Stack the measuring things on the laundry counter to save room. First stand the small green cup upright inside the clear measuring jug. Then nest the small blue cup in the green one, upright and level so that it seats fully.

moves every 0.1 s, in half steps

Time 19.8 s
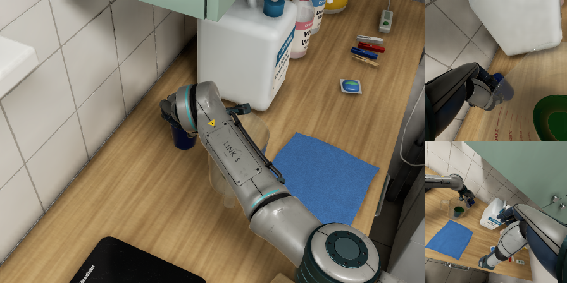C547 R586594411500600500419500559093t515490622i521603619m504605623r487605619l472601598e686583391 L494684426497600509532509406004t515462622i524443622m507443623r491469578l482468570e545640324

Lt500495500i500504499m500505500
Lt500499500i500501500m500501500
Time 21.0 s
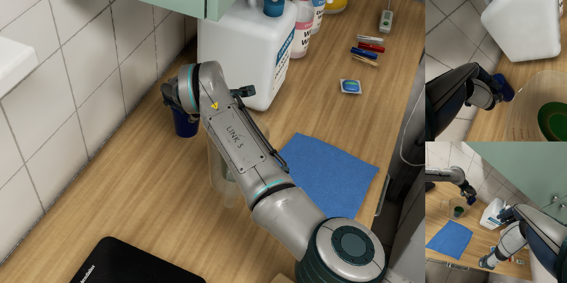C547 R586594411500600500419500559093t515490622i521603619m504605623r487605619l472601598e686583391 L495673425497600509532509406001t515460622i523445621m506444623r492471570l484470560e545633322

L524404479504502502500r500500496l500499499e478458454
L530408470507502503500e473458439
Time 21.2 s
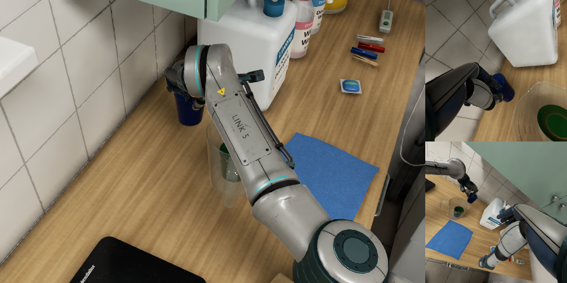C547 R586594411500600500419500559093t515490622i521603619m504605623r487605619l472601598e686582392 L498659423496599510532511406001t515460622i523445621m506444623r492472567l483470558e542629318

L539416461508502502500r500500496l500499499e472462430
L551436451507502503500
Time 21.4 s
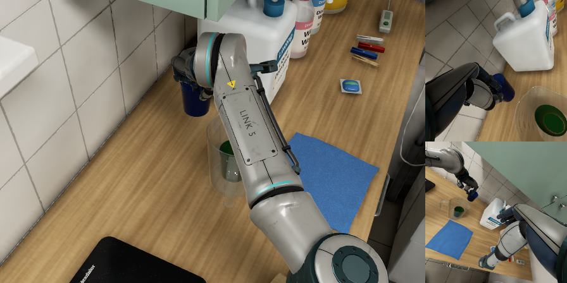C547 R586594411500600500419500559093t515490622i521603619m504605623r487605619l472601598e686583392 L502650419495599513531514406001t515460622i523445621m506444623r492471566l483469557e539624309

L563456443506502501500
L565480439504502499500
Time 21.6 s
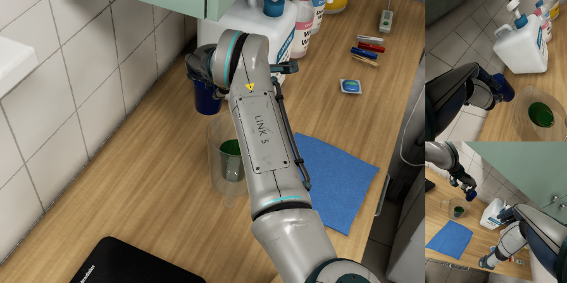C547 R586594411500600500419500559093t515490622i521603619m504605623r487605619l472601598e686583392 L509645413494599516530517406001t515460622i523445621m506444623r492472565l483469557e536620299

L561498444503502501500
L549504455e492496442
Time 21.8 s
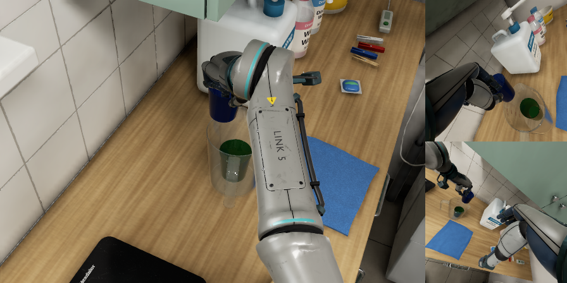C547 R586594411500600500419500559093t515490622i521603619m504605623r487605619l472601598e686583392 L516644406493598518530519406001t515460622i523445621m506444623r492472565l483469556e535619290

L536504468e495504460
L518504483
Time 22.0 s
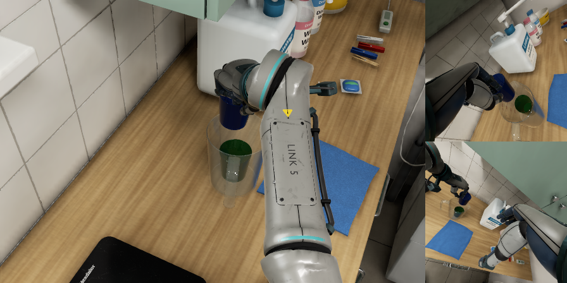C547 R586594411500600500419500559093t515490622i521603619m504605623r487605619l472601598e686583392 L520644402493598518530519406001t515460622i523445621m506444623r492472565l483469556e534619286

L507502495
hold
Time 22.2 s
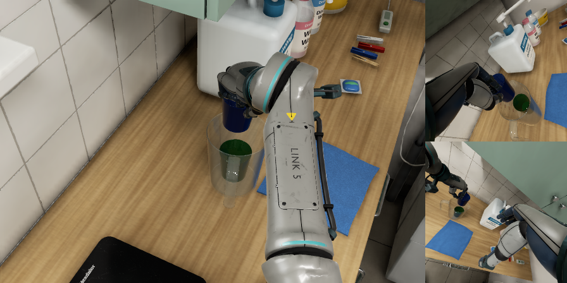C547 R586594411500600500419500559093t515490622i521603619m504605623r487605619l472601598e686583391 L520645401494598518530519406001t515460622i523445621m506444623r492472565l483469556e534619285

hold
L499516503499502496500
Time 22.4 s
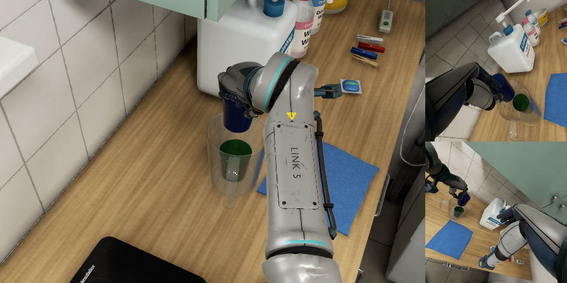C547 R586594411500600500419500559093t515490622i521603619m504605623r487605619l472601598e686583391 L521645402494598517530518406001t515460622i523445621m506444623r492472565l483469556e534619285

L499534506497502492500
L497548507495500493500
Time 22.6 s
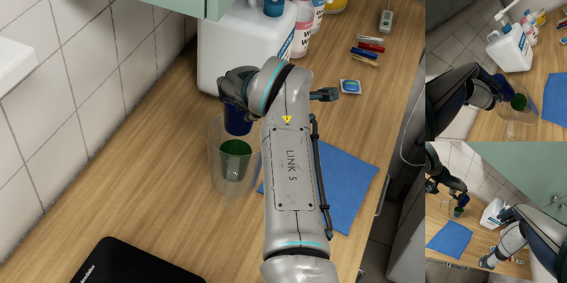C547 R586594411500600500419500559093t515490622i521603619m504605623r487605619l472601598e686583391 L521647402496598517529517406001t515460622i523445621m506444623r492472565l483469556e533620286

L499550506495500493500
L499548503497500495500
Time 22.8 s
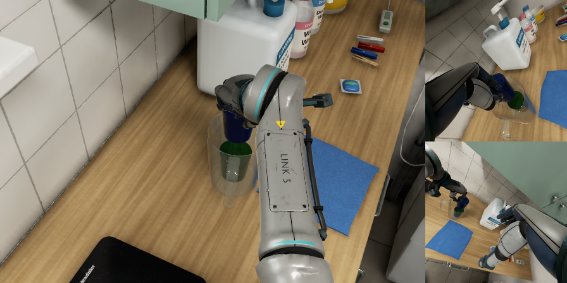C547 R586594411500600500419500559093t515490622i521603619m504605623r487605619l472601598e686583391 L521654403499599514530514406001t515460622i523445621m506444623r492472565l483469556e533622287

L499542503
L500534500499500498500
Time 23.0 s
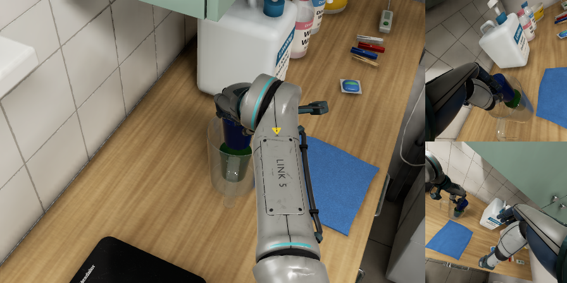C547 R586594411500600500419500559093t515490622i521603619m504605623r487605619l472601598e686583391 L521657403500599514530513406001t515460622i523445621m506444623r492472565l483469556e533623287

L500526500e496516501
L500514500
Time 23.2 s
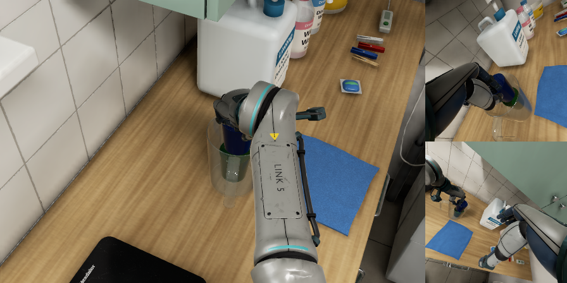C547 R586594411500600500419500559093t515490622i521603619m504605623r487605619l472601598e686583391 L521662403501599514530513405001t515460622i523445621m506444623r492472565l483469556e532624287

L500506500
hold
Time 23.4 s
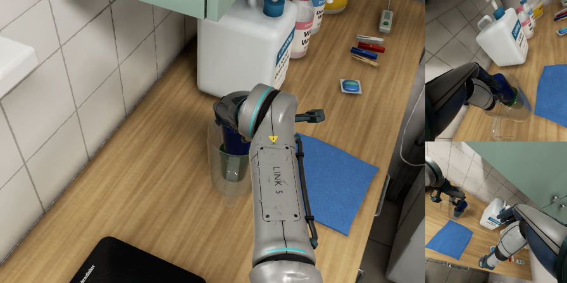C547 R586594411500600500419500559093t515490622i521603619m504605623r487605619l472601598e686583391 L521662403501599514530513405001t515460622i523445621m506444623r492472565l483469556e532625287

hold
L500502500501500502500
L500506500
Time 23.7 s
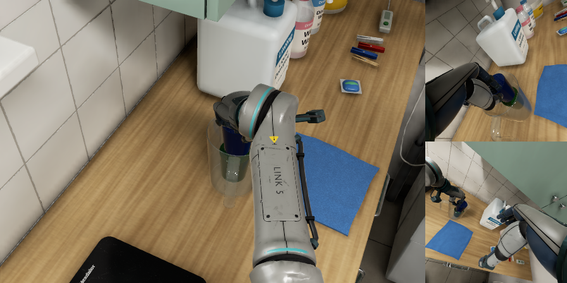C547 R586594411500600500419500559093t515490622i521603619m504605623r487605619l472601598e686583391 L521662403500599514530513405001t515460622i523445621m506444623r492472565l483469556e532625287

L500510500501500502500
L500512500501500502500
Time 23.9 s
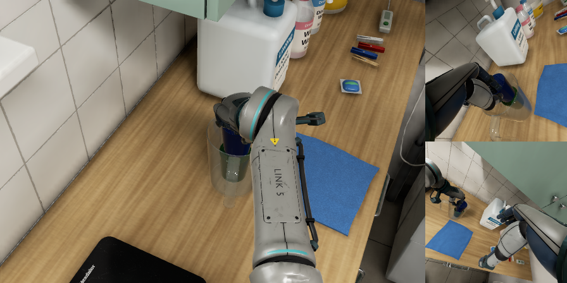C547 R586594411500600500419500559093t515490622i521603619m504605623r487605619l472601598e686583391 L521663403500599514530513405001t515460622i523445621m506444623r492472565l483469556e532625287

L500510500501500502500
L500510500
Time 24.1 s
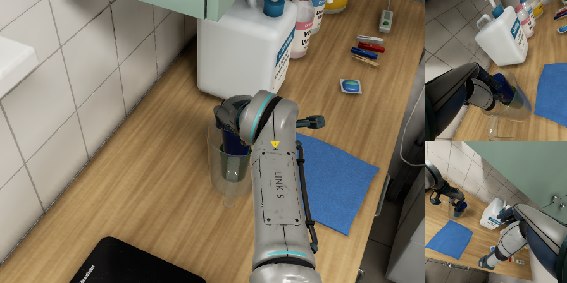C547 R586594411500600500419500559093t515490622i521603619m504605623r487605619l472601598e686583391 L521665403499599515530514406001t515460622i523445621m506444623r492472565l483469556e532626286

L500510500
L500510500
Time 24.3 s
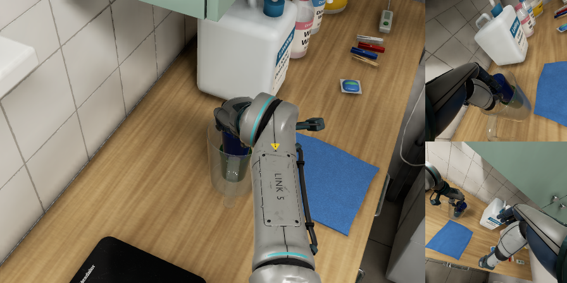C547 R586594411500600500419500559093t515490622i521603619m504605623r487605619l472601598e686583391 L521666403499599515530514406001t515460622i523445621m506444623r492472565l483469556e532626286

L500510500497500499500
L498510501494500499500
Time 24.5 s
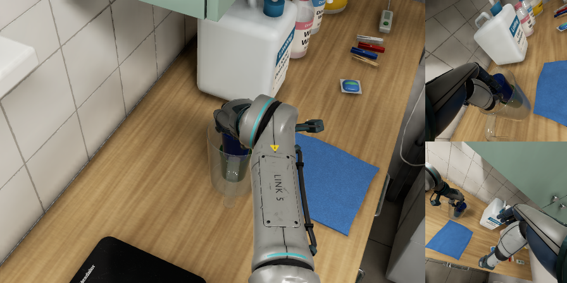C547 R586594411500600500419500559093t515490622i521603619m504605623r487605619l472601598e686583391 L520667403499599514530513405001t515460622i523445621m506444623r492472565l483469556e532626287

L498510504493500500500
L498510504490500500500
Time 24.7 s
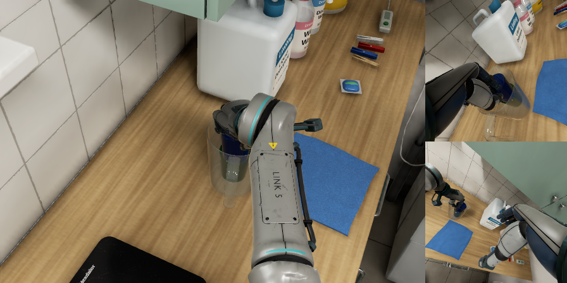C547 R586594411500600500419500559093t515490622i521603619m504605623r487605619l472601598e686583391 L520668403499599511530511405001t515460622i523445621m506444623r492472565l483469556e532626288

L498510504489500498500
L499510503489500498500
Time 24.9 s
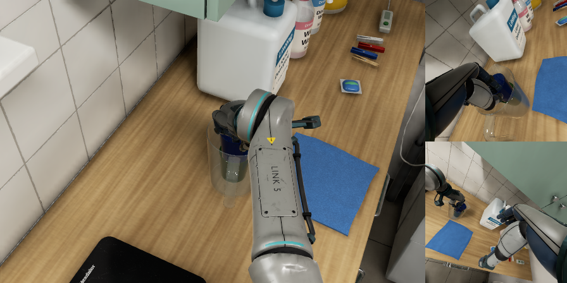C547 R586594411500600500419500559093t515490622i521603619m504605623r487605619l472601598e686583391 L520669403500600507530507405001t515460622i523445621m506444623r492472565l483469556e532626290

L498512501490500500500
L498510501490500500500
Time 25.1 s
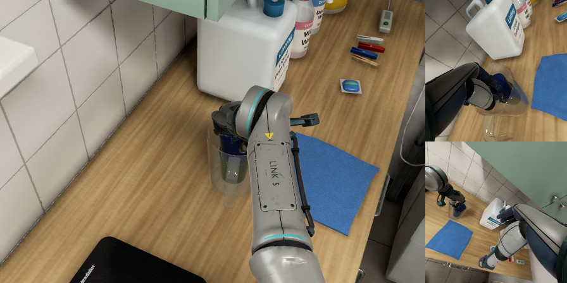C547 R586594411500600500419500559093t515490622i521603619m504605623r487605619l472601598e686583391 L520671403500600503530503405001t515460622i523445621m506444623r492472565l483469556e533625292

L499510503490500500500
L498510504490500500500
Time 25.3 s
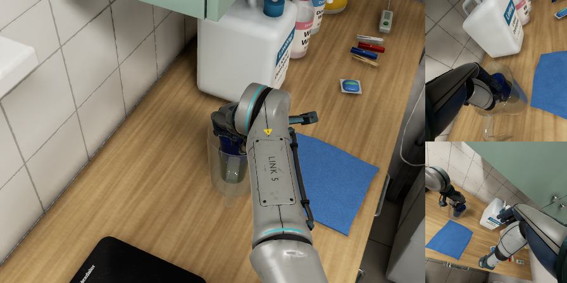C547 R586594411500600500419500559093t515490622i521603619m504605623r487605619l472601598e686583391 L520672404501600499530499405001t515460622i523445621m506444623r492472565l483469556e533625294

L499512503493500500500
L500512500496500501500
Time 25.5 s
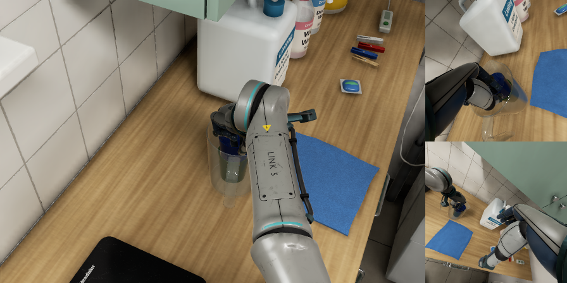C547 R586594411500600500419500559093t515490622i521603619m504605623r487605619l472601598e686583391 L520673404501600496530496405001t515460622i523445621m506444623r492472565l483469556e534625296

L500510500497500499500
L500510500
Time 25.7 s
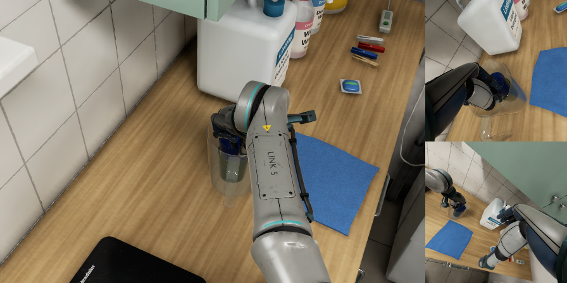C547 R586594411500600500419500559093t515490622i521603619m504605623r487605619l472601598e686583391 L520674404501600495530495405001t515461622i523445621m506445623r492472565l483469556e534625296

L500510500
hold
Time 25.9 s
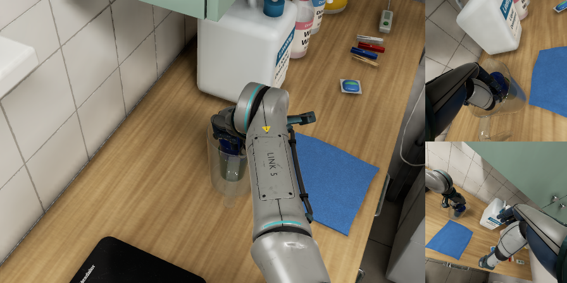C547 R586594411500600500419500559093t515490622i521603619m504605623r487605619l472601598e686583391 L520675404501600495530495405001t515461622i523445621m506445622r492472565l483469556e534625296

hold
L498504501t500496498i500501499m500502499
Lt500499500i500499500m500499500r500500499
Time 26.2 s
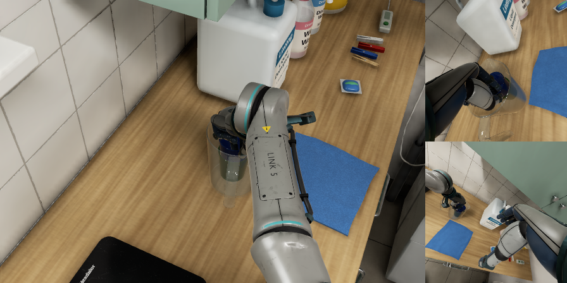C547 R586594411500600500419500559093t515490622i521603619m504605623r487605619l472601598e686583391 L520675404501600495530495405001t515461622i523445621m506445622r492472565l483469556e534625297

Lt500502500i500498501m500498500r500500501
L498500501t500504500i500496501m500495500r499500500
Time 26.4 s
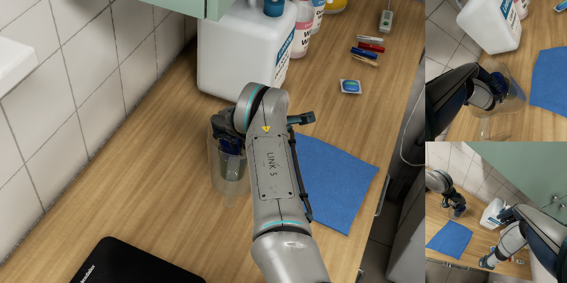C547 R586594411500600500419500559093t515490622i521603619m504605623r487605619l472601598e686583391 L520675404501600495530495405003t515462622i523444621m506444622r492472565l483469557e534625297

L499484503t500504500i500496501r500500499
L499462506r500500501l500500501e504492502
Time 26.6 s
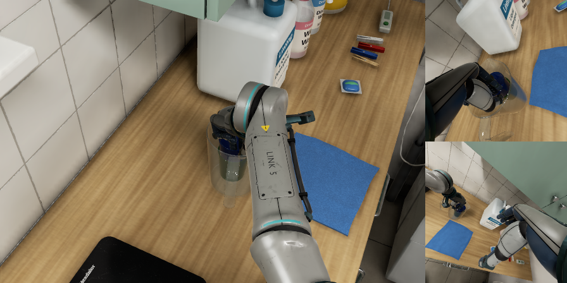C547 R586594411500600500419500559093t515490622i521603619m504605623r487605619l472601598e686583391 L520674404501600495530495405009t515465622i523442622m506440622r492472565l483469557e534625297

L499436503506500501500i500498501r500498505l500501505e502488496
L502420496509500503500t500505500i500494501m500495501r500499505l500500509e503478486
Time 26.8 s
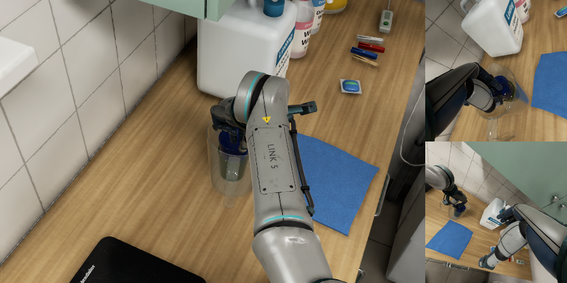C547 R586594411500600500419500559093t515490622i521603619m504605623r487605619l472601598e686582391 L519667405501600497530496405011t515466622i523440622m506440622r492471567l483469558e534624297

L513418479512500504500t500517500i500485501m500483501l500500505e500474461
L527428458514500503500t500528500i501472500m500476501r500499503l500499508e497478439
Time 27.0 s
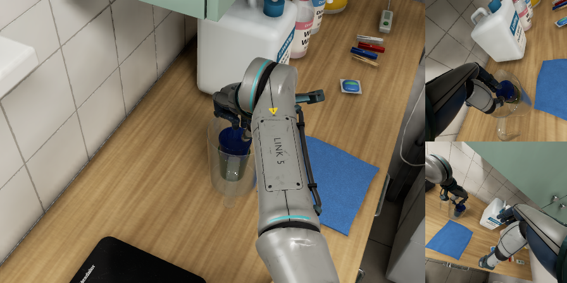C547 R586594412500600500419500559093t515490622i521603619m504605623r487605619l472601598e686582392 L521658403499600501530501405023t515472622i523434623m506433623r492471571l482469563e534621293

L538450438512500504500t501532500i500470498m500470501r499499503l500499506e495486419
L545468428509500503500t500529499i500472495m500471499r499499503l500499506e497494415
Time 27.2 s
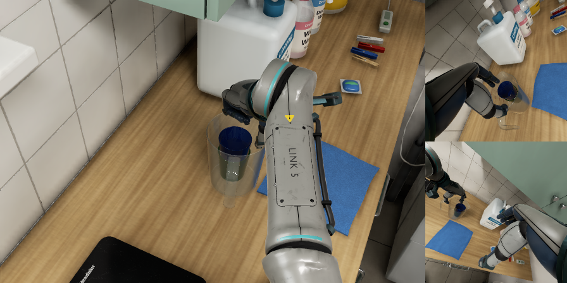C547 R586594411500600500419500559093t515490622i521603619m504605623r487605619l472601598e686583392 L525652397497600507530507405063t515492623i524414623m506415624r492470573l482469567e534619284

L544480434508500502500t500518499i500483496r499499503l500499502
L538486442507500500500r500499503l500499502
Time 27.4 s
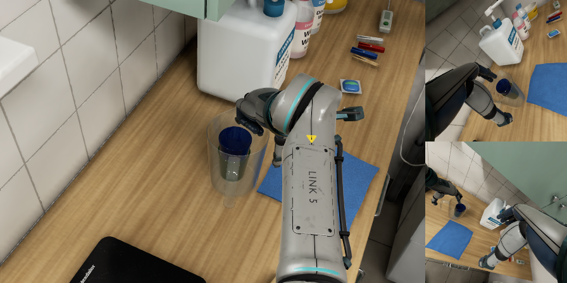C547 R586594411500600500419500559093t515490622i521603619m504605623r487605619l472601598e686583392 L528650391497600509530510405089t515505622i523402621m506401624r491469575l482469568e534619275

L530490455506500501500l500499502
L520492469l501499502
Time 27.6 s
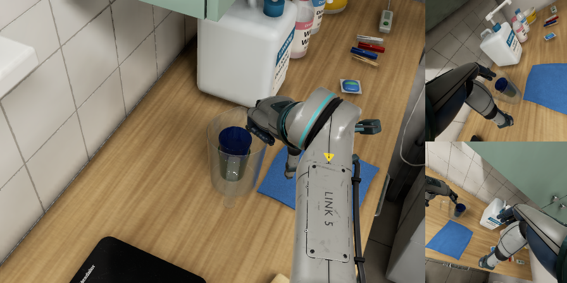C547 R586594411500600500419500559093t515490622i521603619m504605623r487605619l472601598e686583391 L533648384496599513530514406093t515510622i524397619m506396623r491468577l481468570e534619269

L510496483
L504500495
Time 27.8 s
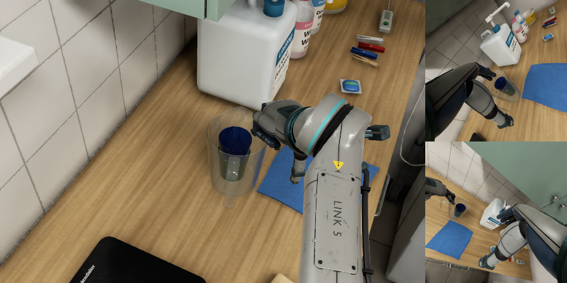C547 R586594411500600500419500559093t515490622i521603619m504605623r487605619l472601598e686583391 L534648382496599513530514406093t515510622i524397619m506395623r491468578l482468570e535619267

hold
hold
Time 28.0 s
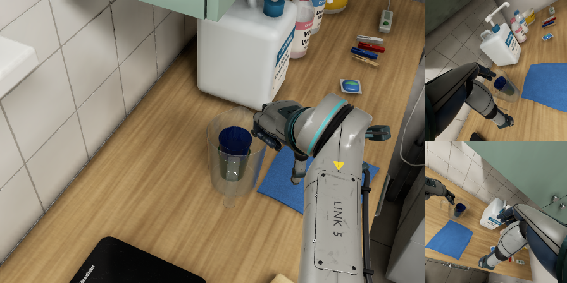C547 R586594411500600500419500559093t515490622i521603619m504605623r487605619l472601598e686583391 L534648382496599513530514406093t515510622i524397619m506395623r491468578l482468570e535619267

hold
hold
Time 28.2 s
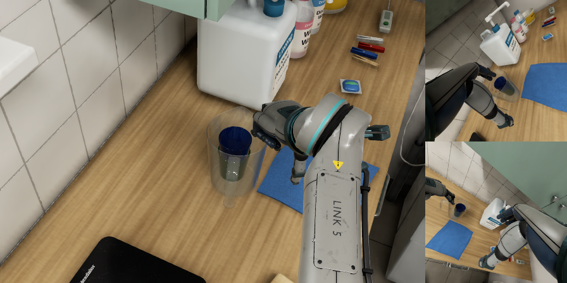C547 R586594411500600500419500559093t515490622i521603619m504605623r487605619l472601598e686583391 L534648382496599513530513406093t515510622i524397619m506395623r491468578l482468570e535619267

hold
hold
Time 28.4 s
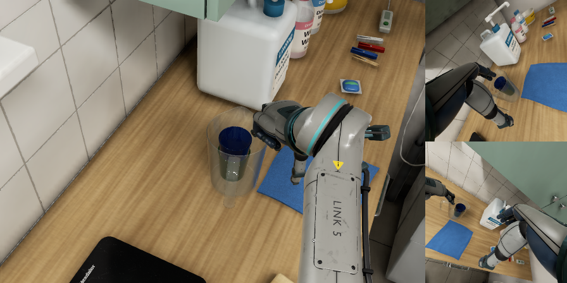C547 R586594411500600500419500559093t515490622i521603619m504605623r487605619l472601598e686583391 L534648382496599513530513405093t515510622i524397619m506395623r491468578l482468570e535619267

hold
hold
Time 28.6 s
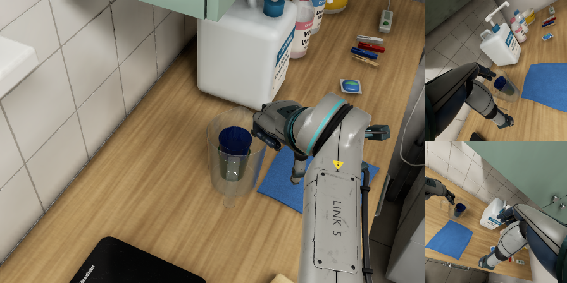C547 R586594411500600500419500559093t515490622i521603619m504605623r487605619l472601598e686583391 L534648382496599513530513405093t515510622i524397619m506395623r491468578l482468570e535619267

hold
hold
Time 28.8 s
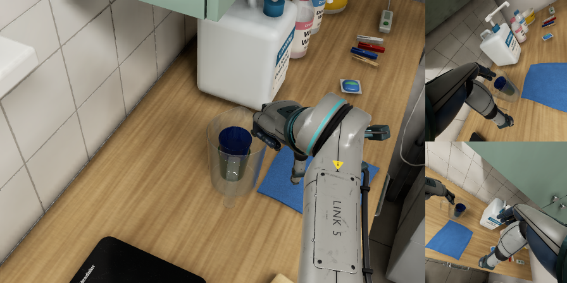C547 R586594411500600500419500559093t515490622i521603619m504605623r487605619l472601598e686583391 L534648382496599513530513405093t515510622i524397619m506395623r491468578l482468570e535619267

done
